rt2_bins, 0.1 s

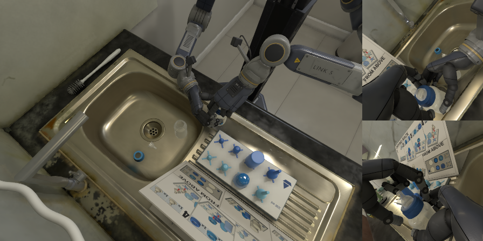R 442 81 211, -36 90 -25, 93 37 0, 46, tips 15 16 124, 21 77 125, 5 78 125, -13 80 121, -28 75 109. L 444 78 251, -1 1 -100, -96 28 2, 54, tips 15 -13 124, 24 -81 125, 7 -82 125, -10 -40 66, -22 -39 59. Base. Camera 748 197 835, -28 -30 -91, -66 75 -4

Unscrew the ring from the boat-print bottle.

0 128 128 128 128 128 128 171 128 128 128 128 128 128 128 128 128 128 128 128 128 128 128 127 129 127 128 127 97 113 128 128 128 128 128 128 128 128 128 128 128 128 128 128 128 128 128 128
